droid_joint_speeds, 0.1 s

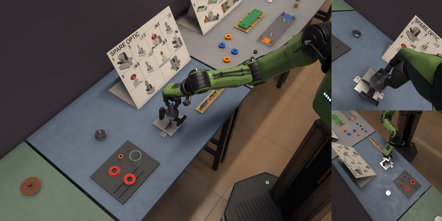R joints 5 30 110 -94 57, 470 -382 140, 0 0 -100, 59 -81 0, 0, tips 6 35 124, 20 54 125, 6 44 70, -10 41 63. Torso joints 845. Base. Camera 770 362 1157, -21 -57 -79, -94 35 0

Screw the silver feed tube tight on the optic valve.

[0.01, -0.01, 0.00, 0.00, -0.01, 1.00, 0.000, 0.000, 0.000, 0.000, 0.000, 0.000, 0.000, 0.000, 0.000, 0.000, 0.000, 0.000, 0.000, 0.000, 0.000, 0.00]
